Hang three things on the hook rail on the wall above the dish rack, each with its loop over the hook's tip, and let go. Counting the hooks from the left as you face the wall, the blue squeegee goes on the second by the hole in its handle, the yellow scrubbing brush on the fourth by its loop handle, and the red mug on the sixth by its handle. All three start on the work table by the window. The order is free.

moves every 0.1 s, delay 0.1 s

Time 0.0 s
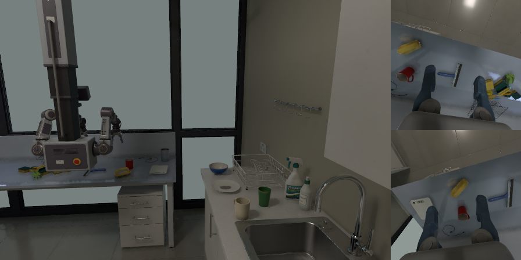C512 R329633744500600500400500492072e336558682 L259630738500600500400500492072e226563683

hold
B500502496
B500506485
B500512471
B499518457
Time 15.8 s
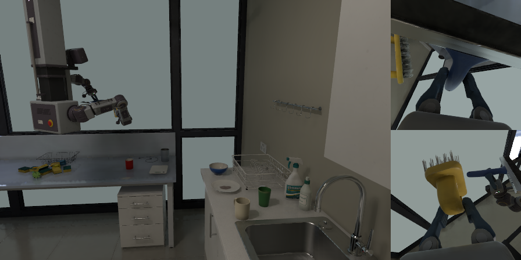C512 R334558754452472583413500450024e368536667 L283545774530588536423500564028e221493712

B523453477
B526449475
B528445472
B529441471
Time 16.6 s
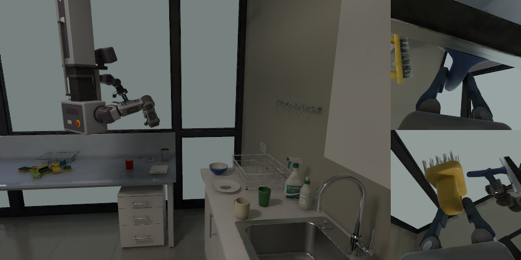C512 R402558736466472590406500465024e422536645 L356545765536588530435500576028e283493713

B530439470
B528441471
B527444472
B526448473
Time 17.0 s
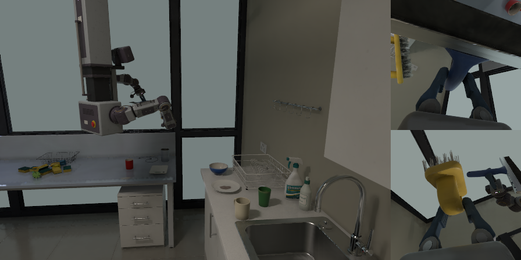C512 R440558721475472593404500473024e450536629 L396544754538588527442500582028e319493710

B524452476
B522457479
B519463481
B516469484
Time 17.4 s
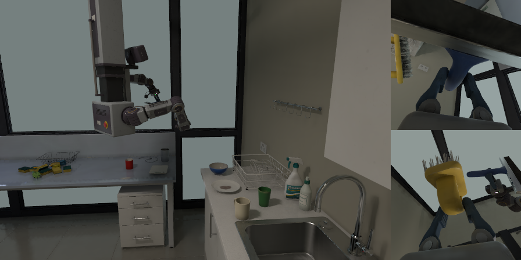C512 R469558707482472594402500481024e472536614 L427545743540588524449500586028e347493704

B512475488
B509482491
B505490495
B503496498
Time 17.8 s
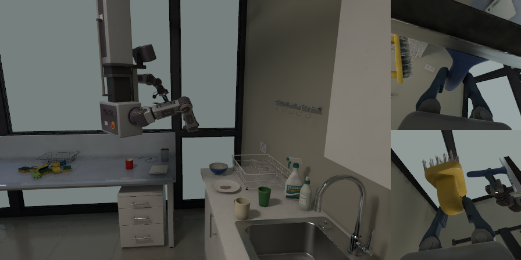C512 R484558698485472595401500485024e483536605 L444545736541588522452500588028e362493700

R499500501 B504497497
B510493494
B517487490
B523481486
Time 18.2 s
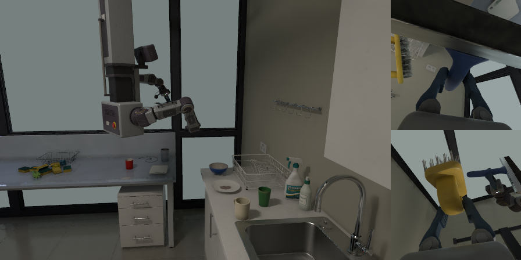C512 R487558697487472595401500486024e486536604 L448545735542588522453500588028e366493701

B529477482
B534473479
B539469476
B544465474
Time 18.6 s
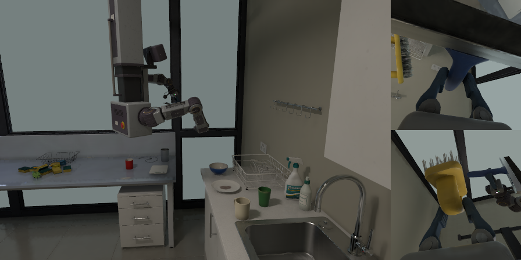C512 R506558691492472596400500491024e500536599 L469545732543588519458500591028e386493702

B547462471
B550460469
B552458468
B553457467
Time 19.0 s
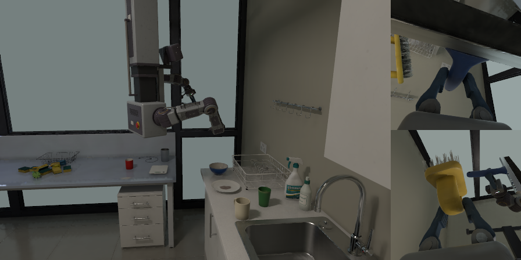C512 R537558680500472596400500500024e523536589 L504545724544588516466500594028e418493701

B553457467
B553457467
B553457467
B552458468
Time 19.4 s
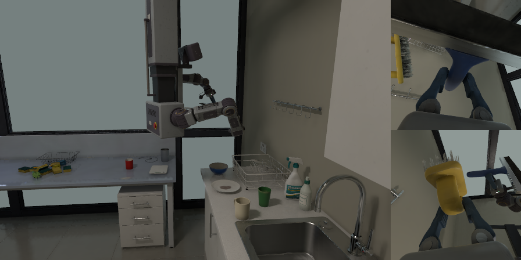C512 R572558664510472596401500510024e549536575 L543544711545588511476500597028e456493697

B549460470
B545463472
B542467474
B538471477
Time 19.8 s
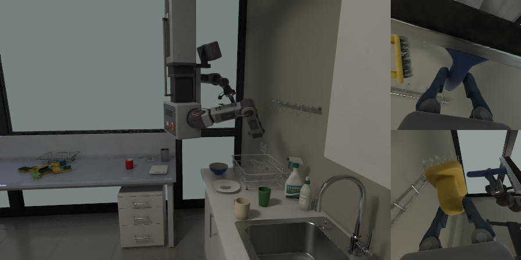C512 R603558646519472594402500519024e571536559 L578544695546588507485500599028e490493690

B533474480
B527478483
B517484487
B505491491
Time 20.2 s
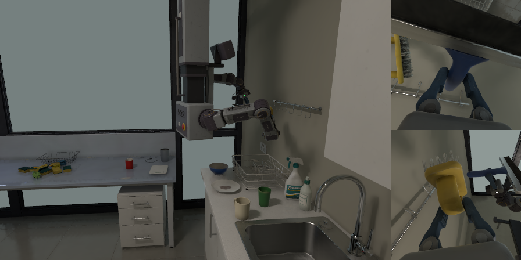C512 R623558632525472593403500526024e585536548 L601544683547588504491500600028e512493683

B499496495
hold
hold
hold
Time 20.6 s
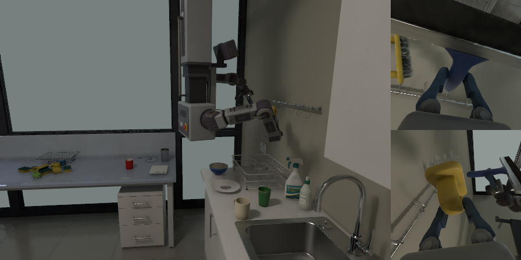C512 R625558628526472592404500528024e586536544 L604545679547588503493500600028e515493681

hold
R506499501501500500500 L507500501
R514499501502499499500 L515500502
R524498502504499499500 L526500503
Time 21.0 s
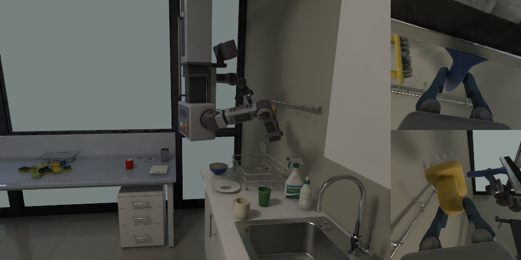C512 R625558628526472592404500527024e586537544 L605545679547588503493500600028e516494681

R531498503505499498500 L534499503500499501500
R535498504506499498500e509533513 L539499504
R537499503506499498500e508537515 L541499504
R533499502506499499500e506536515 L535500504500500500500
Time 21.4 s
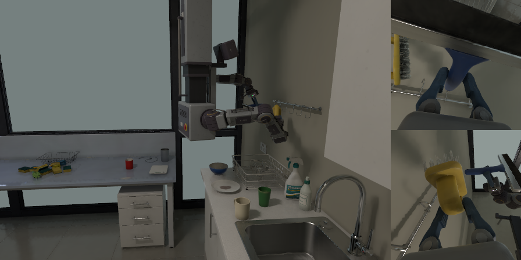C512 R634557629524467591403501525024e589544548 L615544680545589503492501600028e526498678

R526499501 L528500502e528520493
R516500500503500500500 L517500501
hold
hold
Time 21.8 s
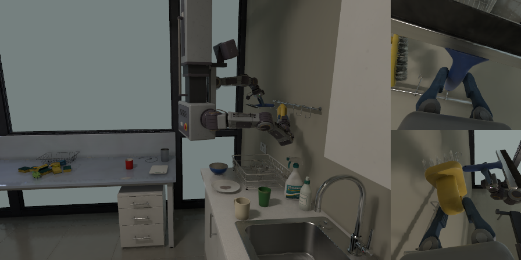C512 R644557630522462590403501524024e590554552 L625545681545589503492501600028e536505675

hold
hold
R501500500 L504499501
R502500500 L507499501
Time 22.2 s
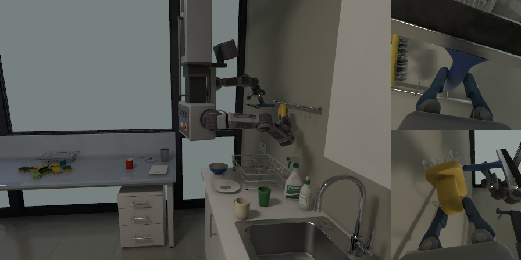C512 R644557630522462590403500524024e590555553 L626545681545589503492501600028e537505675

R504500500 L512499502499500501500
R505499499 L516499502
R506499499 L516500502
R506499499 L514503501
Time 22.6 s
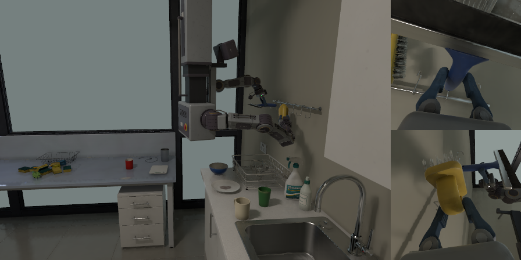C512 R645557630522462590403500524024e590556553 L630544682544590502492502600028e541509674

R505500499 L509506501
R505500499 L504508501
R505500499 L502509500500500499500
R506499498 L500510500
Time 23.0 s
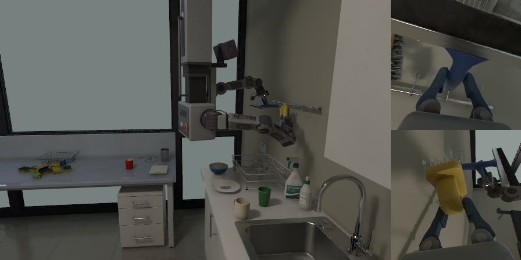C512 R647557629522462590403500524024e590557554 L633546682544590502492502600028e545514674

R506499498 L500511500500500498500
R506500498 L500510500
R506500499 L500510500500500496500
R506500499 L500510500500500493500
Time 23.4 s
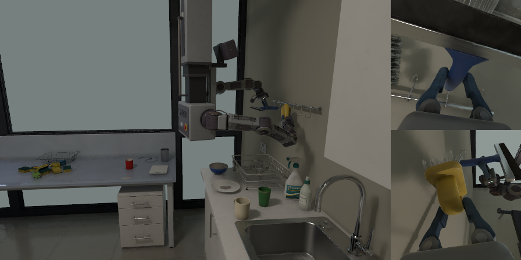C512 R649557629522462590403500524024e590559556 L633550682546589502492502600028e544512675

R506500499 L500509500501500491500
R505501498 L500509500501500490500
R505500498 L501509500501500489500
L501509500501501488500
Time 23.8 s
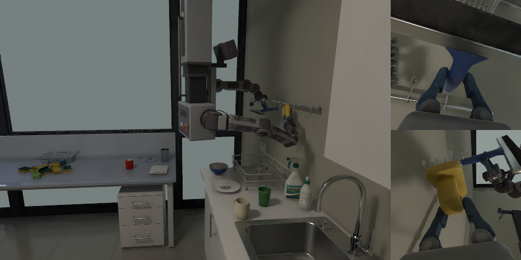C512 R651557628522462590403500524024e590562558 L633553682556583503492501600028e540508678

R503500499 L501509500501501488500
R503500499 L501509499501500487500
R503500499500499500500 L502508499500500487500
R503501500 L503508500500500487500
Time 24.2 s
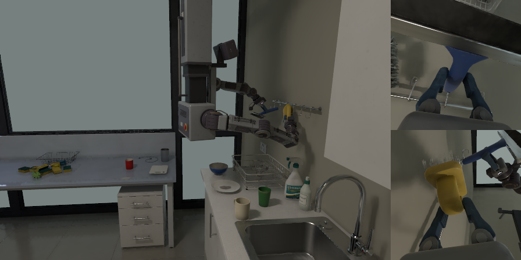C512 R652558628522462590403500524024e590564559 L634557682568574504493501600028e536506682

R503500500 L503509500501501488500
R503501499e498509505 L504509500501501487500
R503501499e498508504 L504509500501500487500
R503501499500499500500e498509506 L504508500501500487500
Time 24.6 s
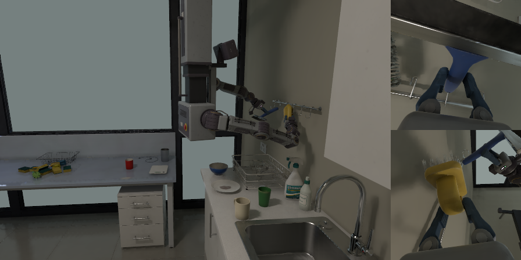C512 R653558627521462590403501523024e589567561 L635560682578562504493502600028e535506686

R503501499500499501500e498508506 L504508500501500487500
R503501499 L504508500501501487500
R503501499 L505508500501501487500
R503500499500500501500 L505508500501501487500
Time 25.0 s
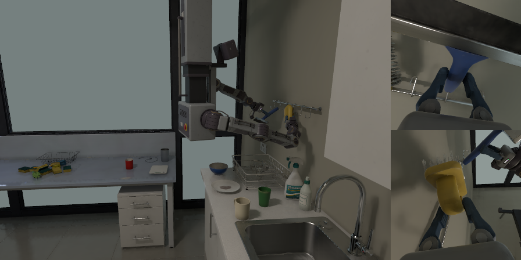C512 R654558627521462590402500522024e589569563 L637562682587550505493502600028e535507688

R503500499500499502500 L505508500502500487500
R502501499 L506507500502500486500
R502501499500499502500 L506507501502501486500
R502502499499499502500 L507507500501501486500
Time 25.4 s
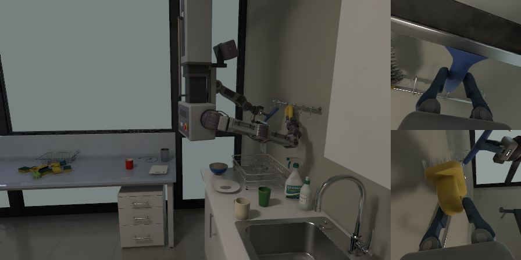C512 R655559627520463591402498521024e588571564 L639565683593535506493501600028e538510689

R502501499499499503500 L508507500501500485500
R501501499499499503500 L509507500501500485500
R500501499499500502500 L509506500502500484500
R500502499498500502500 L510506501502500484500
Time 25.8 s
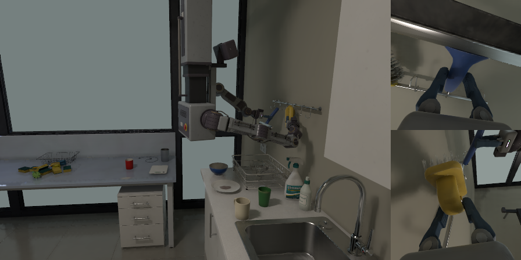C512 R655559627520465591402495520024e588571564 L642567683598518506494501600028e542516691

R500502499498500502500 L511506501502500483500
R500502499498499503500 L512505501501500482500
R501502499 L513505501501500481500
R501502499499500502500 L513505501502500481500
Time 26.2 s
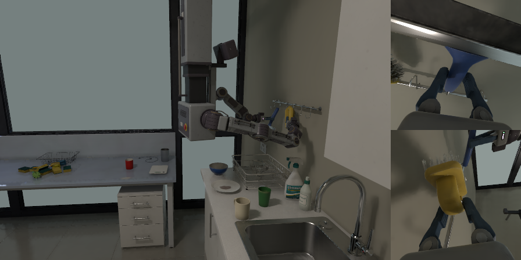C512 R655560626521467592402493520024e589569562 L646569683600499506494501600028e547523689

R501502499499500503500 L514504501502500481500
R501502499499500503500 L513504501502500481500
L511503500501500484500
R502502499499500502500 L508502500501500488500
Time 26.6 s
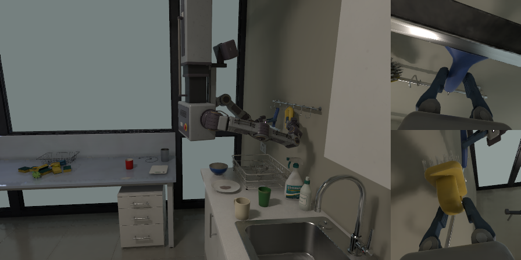C512 R655560626521469593402492519024e589568561 L650571684597477506494500600028e554535685

L505501500501500493500
L502501500500500496500
hold
hold
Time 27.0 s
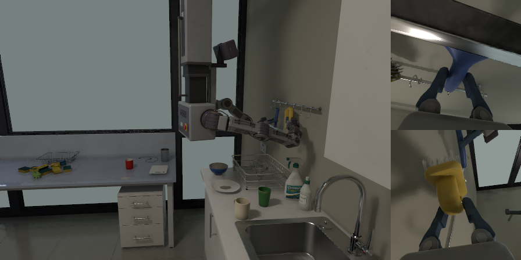C512 R655560626520469593402491518025e589568561 L652571684595468506494500600028e556542684

hold
R502502500499501501531 L500500500500500500524
hold
hold
hold
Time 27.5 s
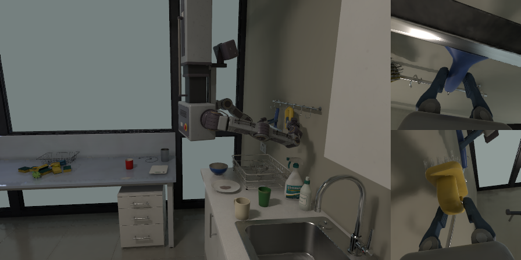C512 R655561626521470593402491519030e589568561 L652571683595468506494500600029e556542683

hold
R500500500
hold
hold
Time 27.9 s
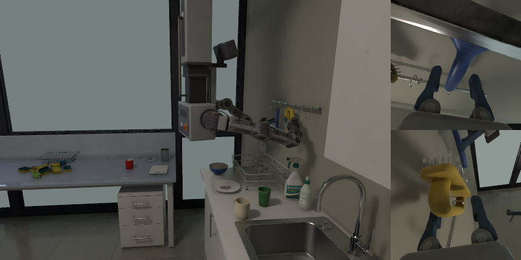C512 R655561626521470593402491519056e589567560 L652571684595468506494500600052e556542683

R499500499
R498502494 L497501499
R497504487 L492503499
R494507477e499494474 L486505499
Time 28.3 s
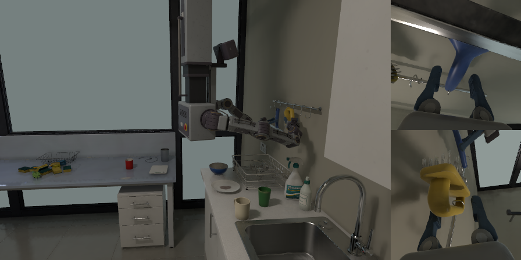C512 R655561626521470593402490519056e589567560 L652571684595468506494500600052e556542683

R488509472500499500516 L481506499
R474508471 L479506499
R459508473500500500500e491463446 L479507499500500500520
R453508475495503504500e485450441 L479507499
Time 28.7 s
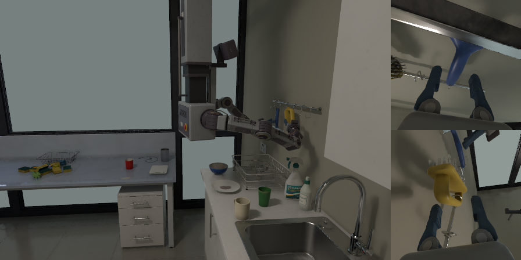C512 R651564618521470593402491519057e589563549 L646573683595468506494500600052e556539683

R453509476489507509500e475445440 L477507499
R463511479480511515500 L473505502500501502500
R475513481474515519500 L467501507501502506500
R485515482470517522500 L464495514501504512500
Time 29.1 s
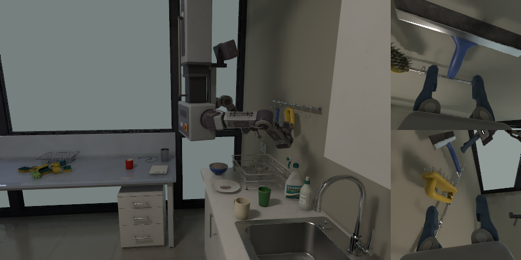C512 R637566610530482594405485528072e582545530 L638575683595469505495500600068e555536680

R491516482469519523500 L464488522501505517500e488463479
R493516480469521523500 L465482527501505520500e485464484
R494515479469523523500 L465479529501505522500e482466495
R494515478469525522500 L464478529501506522500e477464507
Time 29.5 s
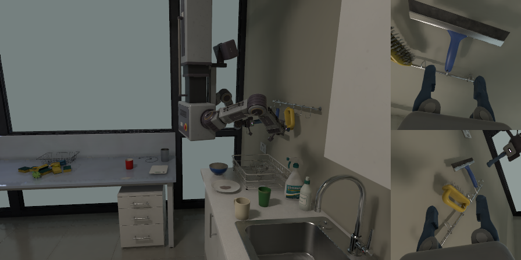C512 R633572604549523584419475553072e570526523 L626573689599487500500499600072e552525673

R495513477469526521500 L463478528501507522500e470460517
R495512476469527520500 L463478528501507522500e463458522
R495511476469528519500 L463479527500508522500e457458522
R495509479472526516500 L466482524500507520500e461466517
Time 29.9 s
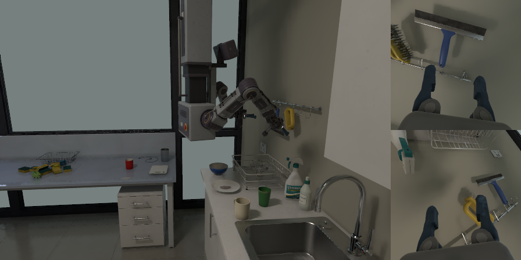C512 R630577597557561555444480581072e562508533 L614566698599512493507498600072e543512676

R496507484477522512500 L472486520500506517500e470476509
R497504490485515508500 L481491513500504512500
L490495507
hold
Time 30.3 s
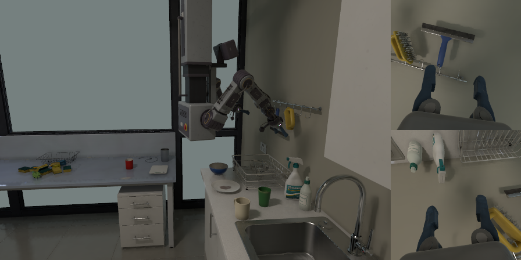C512 R629580590556580520469498595072e559499550 L604561705594532487514500599072e532503680

hold
hold
hold
hold
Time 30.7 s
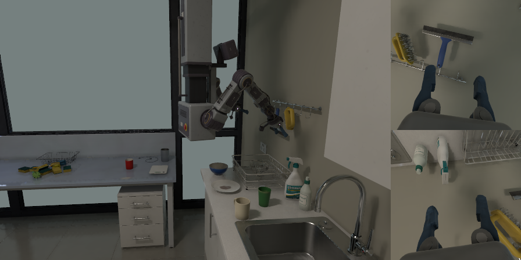C512 R629580590555582517472500596072e559499552 L603560706593534486515500599072e531502680

hold
hold
R500501501
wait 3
B499501501
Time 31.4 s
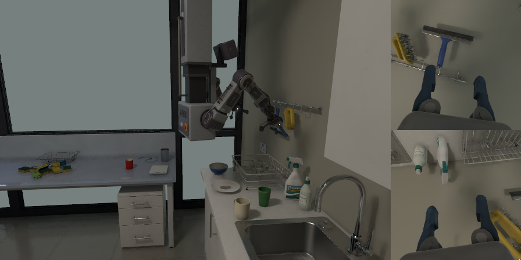C512 R629580590555582517471500596072e559499552 L603560706593534486515500599072e531502680

B498503506
B496507513
B493512522
B490516530
